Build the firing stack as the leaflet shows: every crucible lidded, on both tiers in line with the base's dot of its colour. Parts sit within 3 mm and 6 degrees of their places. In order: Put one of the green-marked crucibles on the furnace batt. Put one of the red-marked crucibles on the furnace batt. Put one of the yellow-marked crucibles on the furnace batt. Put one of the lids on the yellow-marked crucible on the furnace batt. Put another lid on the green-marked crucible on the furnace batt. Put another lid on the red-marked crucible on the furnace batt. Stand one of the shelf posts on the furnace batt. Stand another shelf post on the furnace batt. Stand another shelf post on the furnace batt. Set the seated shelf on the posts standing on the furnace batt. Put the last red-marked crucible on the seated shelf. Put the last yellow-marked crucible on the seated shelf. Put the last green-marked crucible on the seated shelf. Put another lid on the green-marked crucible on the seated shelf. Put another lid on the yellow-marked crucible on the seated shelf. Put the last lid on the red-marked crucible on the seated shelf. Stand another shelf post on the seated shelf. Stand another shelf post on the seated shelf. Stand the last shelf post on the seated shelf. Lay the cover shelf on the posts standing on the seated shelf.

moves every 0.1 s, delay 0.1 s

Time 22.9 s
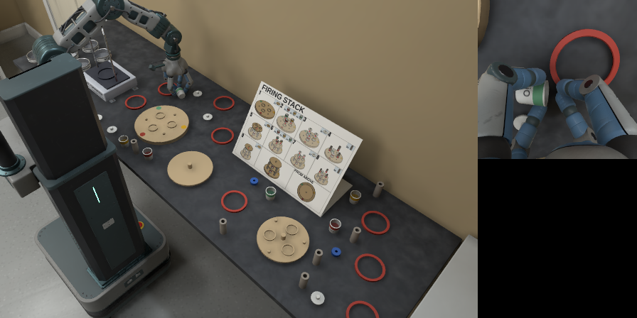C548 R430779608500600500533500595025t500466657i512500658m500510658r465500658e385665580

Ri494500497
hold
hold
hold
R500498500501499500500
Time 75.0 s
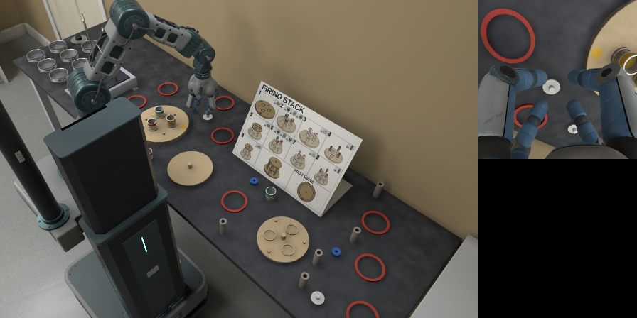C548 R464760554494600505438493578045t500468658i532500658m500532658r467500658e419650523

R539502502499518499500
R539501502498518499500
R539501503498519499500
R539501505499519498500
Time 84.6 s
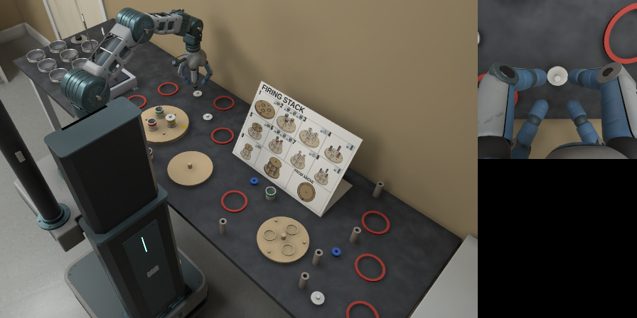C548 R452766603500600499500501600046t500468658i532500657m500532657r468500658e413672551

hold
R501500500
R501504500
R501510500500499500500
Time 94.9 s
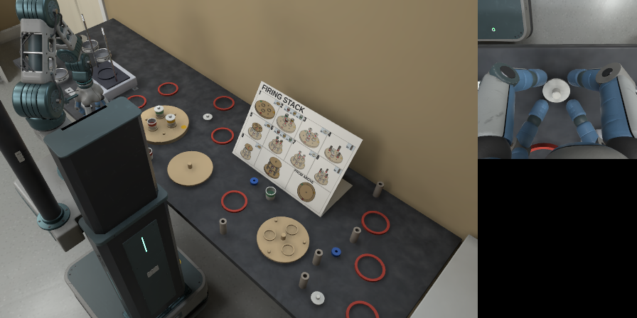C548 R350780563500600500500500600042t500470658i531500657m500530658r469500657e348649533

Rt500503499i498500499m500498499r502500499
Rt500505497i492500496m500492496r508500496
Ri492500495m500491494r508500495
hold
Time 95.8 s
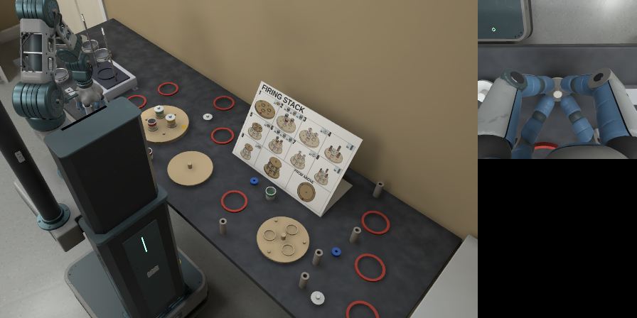C548 R350779563500600500500500600019t500482656i519500656m500520656r481500656e348649533

R499494500i489500495m500488495r511500495
R500489499t500507497i488500494m500487494r512500494
R506484498t500508497i487500494m500486494r513500494
R515478497m500486493
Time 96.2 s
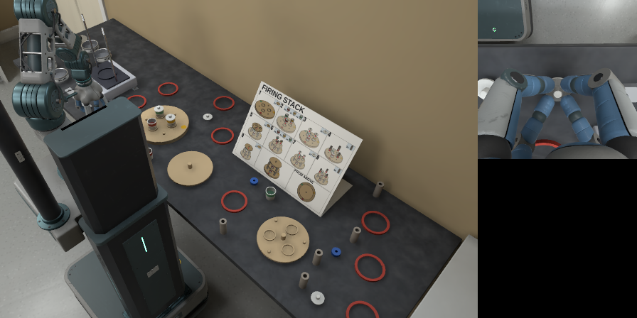C548 R350778563500600500500500600019t500482656i519500656m500519656r481500656e348647531

R528477494
R541480490t500508496e519489482
R550485487
R553488485
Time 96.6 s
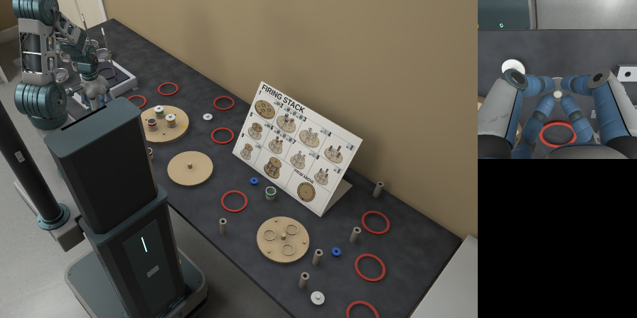C548 R361768561500600500500500600019t500482656i519500656m500519656r481500656e353641524

R554490484
R554490483
R553490482e521498490
R553490482
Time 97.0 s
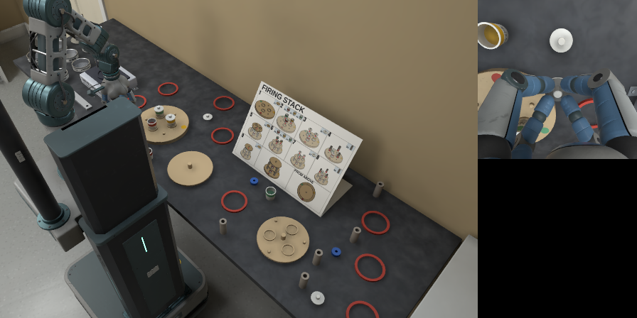C548 R384763554500600500500500600019t500482656i519500656m500519656r481500656e364638519

R550493484
R547497487
R536503490
R521508493
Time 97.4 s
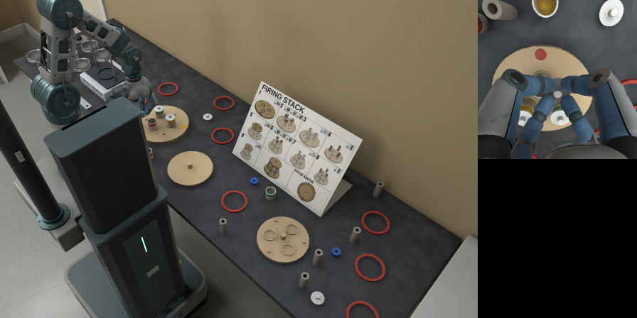C548 R403760548500600500500500600019t500482656i519500656m500520656r481500656e374638516

R509508497
R503504499
hold
hold
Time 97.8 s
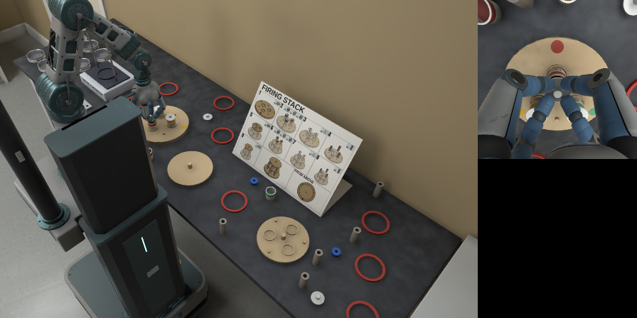C548 R411763545500600500500500600019t500482656i519500656m500520656r481500656e380639518

hold
R499504500
R499507500500499500500
R499508499
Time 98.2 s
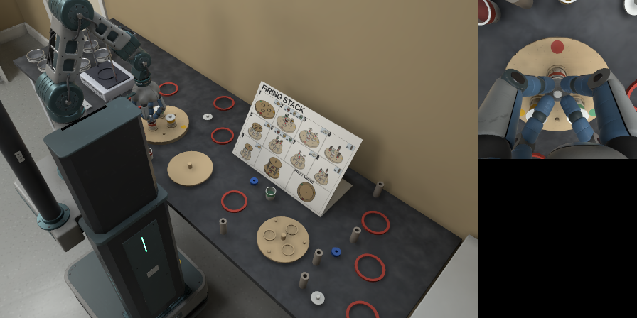C548 R411764545500600500500500600019t500482656i519500656m500520656r481500656e380639518

R500508499
R500505499
hold
hold
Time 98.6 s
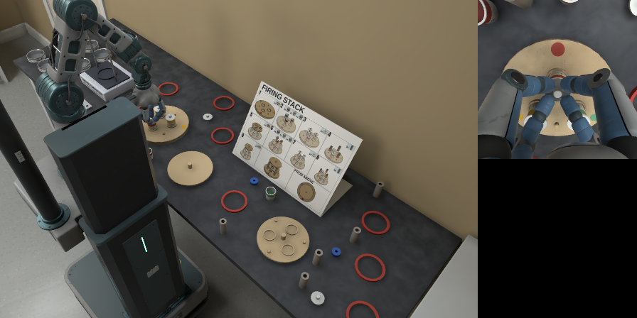C548 R411767545500600500499500600019t500482656i519500656m500520656r481500656e382641520

hold
Rt500502498i493500496m500492496r507500496
Rt500493500i504500499m500504499r496500499
Rt500487501i512500501m500512501r488500501
Rt500486502i514500502m500514502r486500502
Ri511500502m500511502r489500502
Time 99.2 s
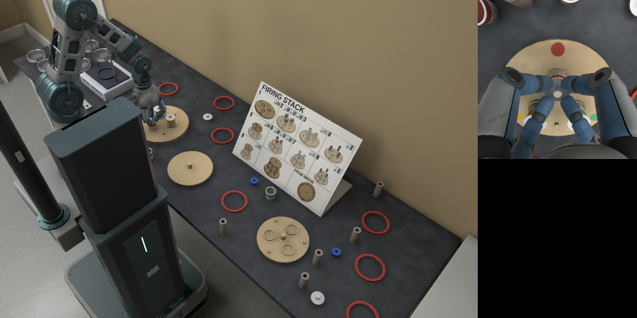C548 R411767545500600500499500600027t500476656i522500655m500522656r478500655e382641520

Rr495500501
hold
R500499500
R500492500
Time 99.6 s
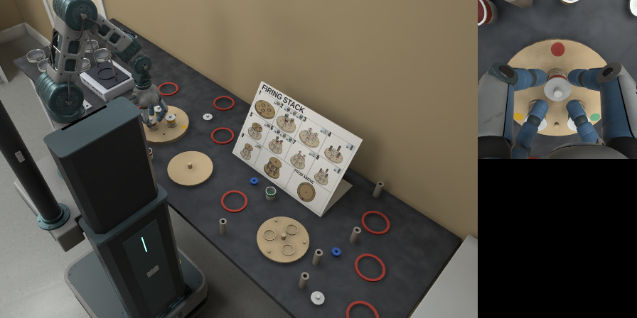C548 R411767545500600500499500600046t500467657i533500657m500533658r468500657e382641520

R500483500
R505477497
R513476493
R527481486
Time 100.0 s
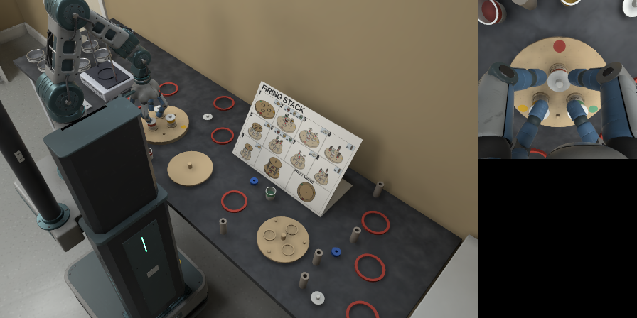C548 R412759544500600500499500600047t500467657i533500657m500533658r468500657e378638516

R539489478
R545495472
R547498468
R545499465
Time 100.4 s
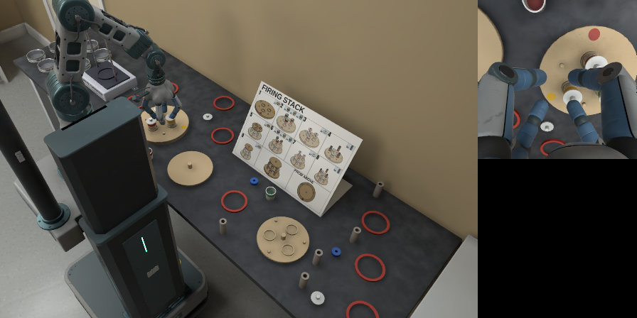C548 R426755536500600500499500600047t500467657i533500657m500533658r468500657e383637512

R543499463
R541500462
R541500462
R539500459
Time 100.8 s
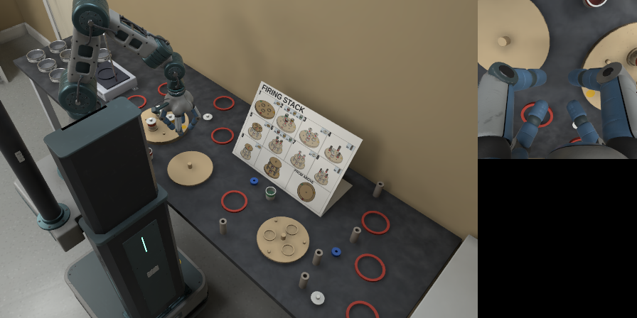C548 R447755519500600500499500600047t500467657i533500657m500533658r468500657e396638509

R537500456
R535500455
R533499455
R530499453
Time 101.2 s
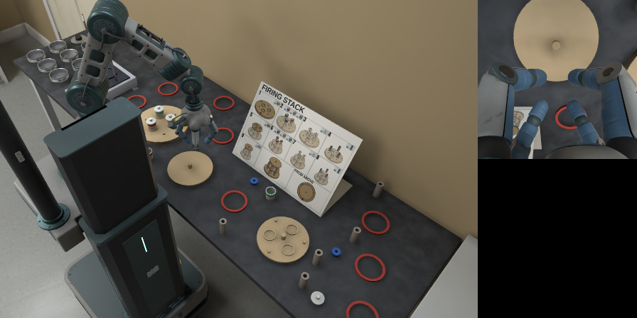C548 R461755503500600500499500600047t500467657i533500657m500533658r468500657e409640502

R527499451
R524499449
R522499449
R519500449
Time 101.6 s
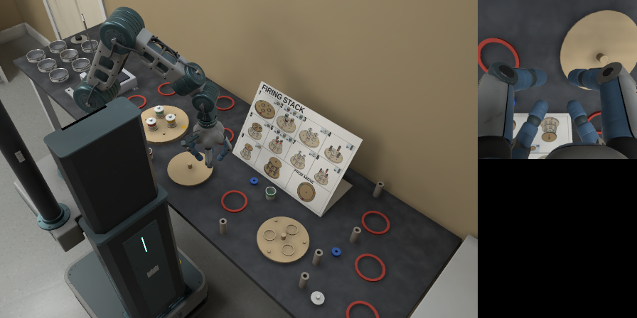C548 R474754479500600500499500600047t500467657i533500657m500533658r468500657e420642493

R517502448
R517504447
R516504447
R512502446
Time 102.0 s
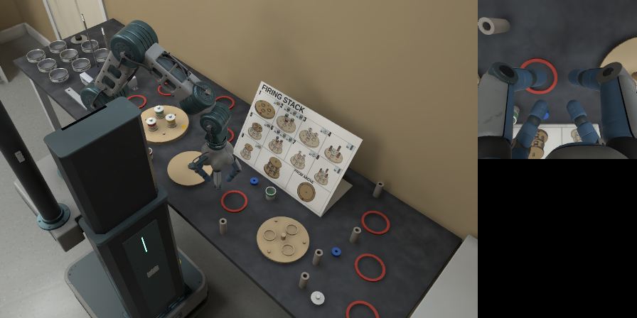C548 R482755457499600501499499600047t500467657i533500657m500533658r468500657e429645482

R507501445
R505503448
R504507454
R503511468
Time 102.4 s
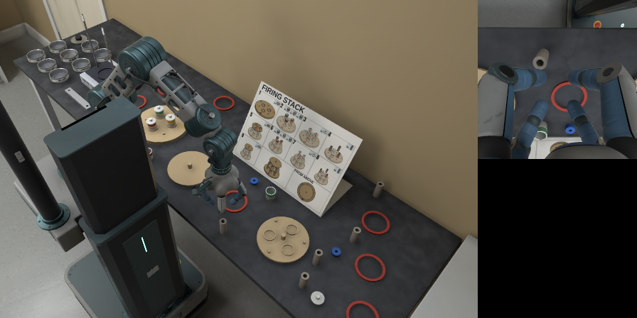C548 R485756434500600501499499600047t500467657i533500657m500533658r468500657e436649469

R500513482
R499510493
hold
R500500500
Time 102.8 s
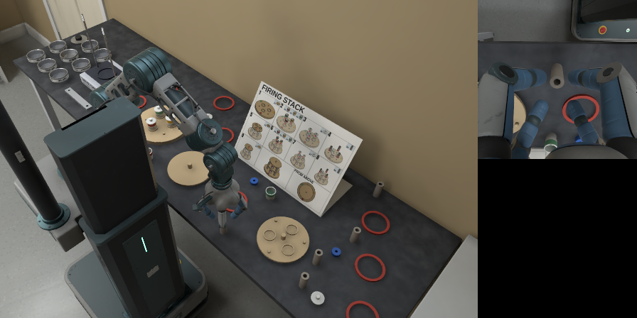C548 R485761427500600500499500600047t500467657i533500657m500533658r468500657e440652462

hold
hold
hold
R500506500
R500513500
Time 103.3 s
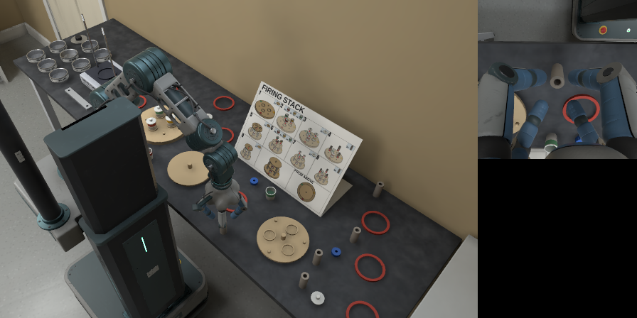C548 R485761427500600500499500600047t500467657i533500657m500533658r468500657e440652463

R501520499
R500523499
R500520499
R501514500
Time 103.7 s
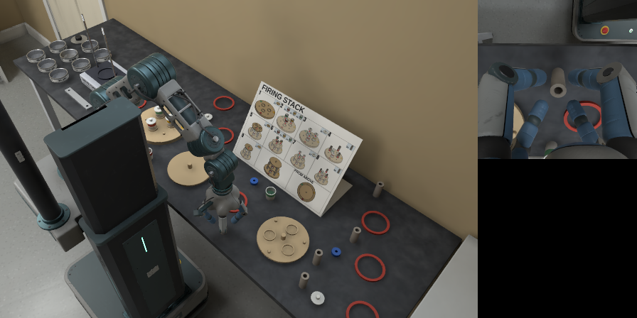C548 R485767427500600500499500600047t500467657i533500657m500533658r468500657e442656460

R501507501
hold
hold
hold
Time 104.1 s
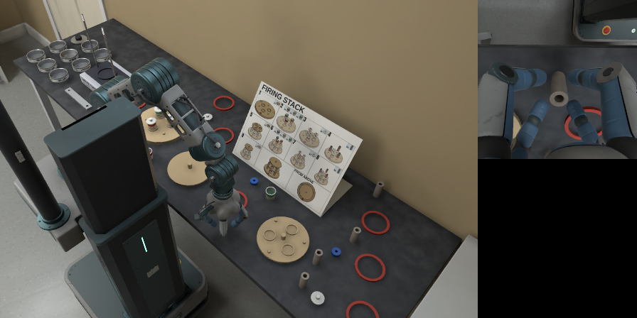C548 R486772427500600500499500600047t500467657i533500657m500533658r468500657e444658459

Rt500504500i495500500m500495500r505500500
hold
Rt500505500m500495500r505500500
Rt500505500i495500500m500495500r505500500
Rt500504500i495500500m500495500r505500500
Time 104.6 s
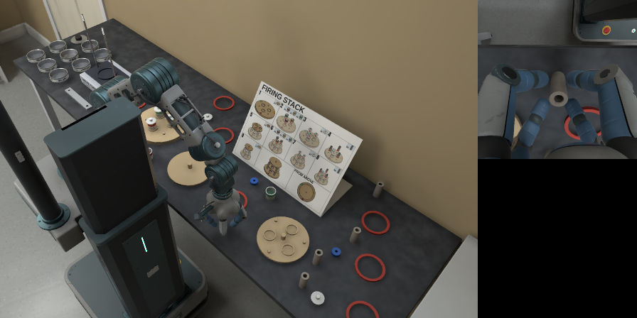C548 R486772427500600500499500600040t500471657i529500657m500529658r471500657e444658459

Rt500505500i495500500m500495500r505500500
Rt500505500i495500500m500495500r505500500
Rt500505500i495500500m500495500r505500500
Rt500505500i495500500m500495500r505500500
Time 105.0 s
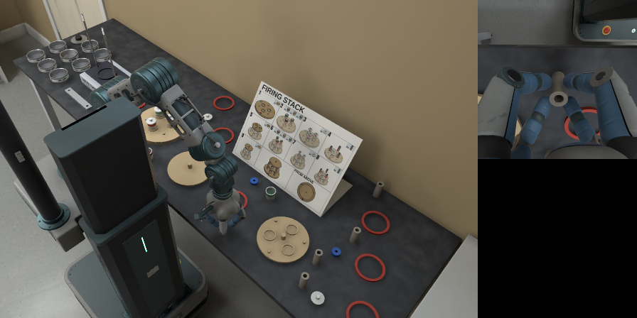C548 R486772427500600500499500600027t500477657i523500657m500523658r477500657e444658459

Rt500505500i495500500m500495500r505500500
Rt500505500i495500500m500495500r505500500
Rt500501499i498500499m500498499r502500499
Rt500503497i493500496m500493496r506500496
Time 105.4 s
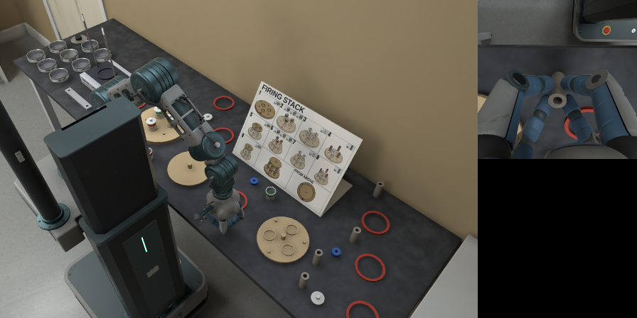C548 R486772427500600500499500600019t500481658i519500658m500519658r481500658e444658459

R500501500t500506496i489500494m500488494r511500494
R500499500t500508496i488500493m500487493r512500493
R500491500t500507497i488500494m500488494r511500494
R500483503
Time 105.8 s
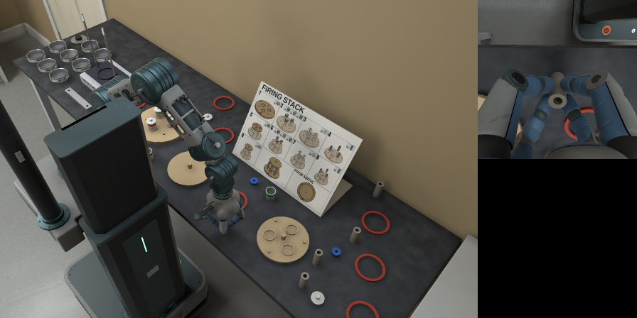C548 R486772427500600500499500600017t500482656i518500657m500518657r482500657e444658459

R498477512i489500495r511500495
R497476523500501500500
R496480537
R495487548500501500500
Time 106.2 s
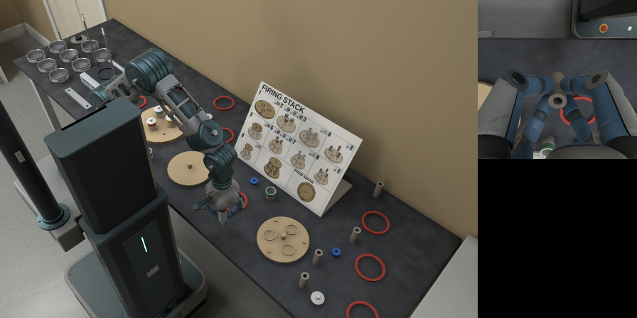C548 R485764432500600500500500600017t500482656i518500657m500518657r483500657e440653465

R492492553500502500500
R489495554
R487496555501503500500
R485495557501503500500
